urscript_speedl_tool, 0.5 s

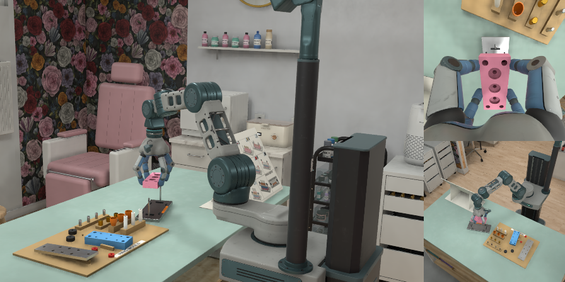R -199 534 1904, 0 100 -1, -59 1 81, 79, tips 0 -48 157, 50 0 157, 0 50 157, -48 0 157. Base. Camera 1522, 1 20 98, 100 -3 0

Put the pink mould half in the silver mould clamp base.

speedl(in_tool([-0.011, 0.013, 0.143, 0.00, 0.00, -0.01]), a=5)
rq_move(153)
set_thumb([0.000, 0.000, 0.000])
set_index([0.000, 0.000, 0.000])
set_middle([0.000, 0.000, 0.000])
set_ring([0.000, 0.000, 0.000])
set_base([0.000, 0.000, 0.000])
